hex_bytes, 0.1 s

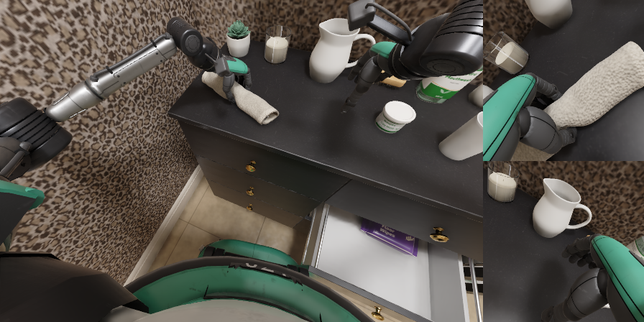R 232 283 332, -12 98 15, 42 -9 91, 83, tips 15 -2 125, 21 95 126, 4 95 126, -13 96 122, -27 94 107. L -22 388 443, 3 100 -3, -80 1 -60, 25, tips 16 -28 124, 21 -66 126, 4 -68 125, -12 -63 122, -28 -65 109. Base. Head 12 52. Camera 1253, -3 87 49, 100 3 0

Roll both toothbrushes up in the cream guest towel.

8008008008008008002428008008008008008008008008008008008008008008007DF7F87FE8087F8890C09800800800800800800800800800800800800800800800800800800800800
